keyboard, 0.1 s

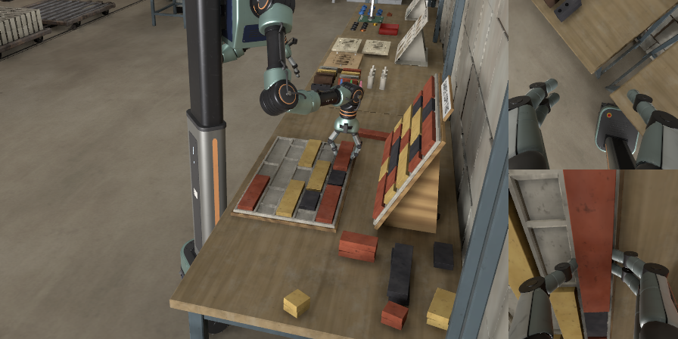R 338 890 1763, -1 100 0, 96 1 -27, 44, tips 0 -29 145, 12 31 146, -12 31 147. L 171 781 2409, 31 91 28, 53 8 -84, 102, tips 0 60 146, 12 -59 147, -12 -59 147. Base. Camera 1791, 0 48 88, 100 0 0

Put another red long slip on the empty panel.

R> f1 w1 x15
